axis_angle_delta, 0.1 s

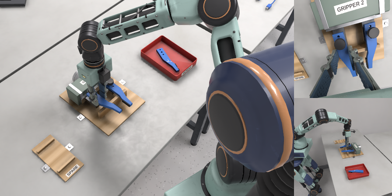R 517 148 941, 0 0 -100, 31 -95 0, 27. Base. Camera -110 397 1845, 48 -35 -81, -53 -84 5

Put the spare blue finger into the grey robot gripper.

position: 0.1 0.0 -0.6; rotation: -0.35 -0.93 0.07 0.2; gripper: 1.7
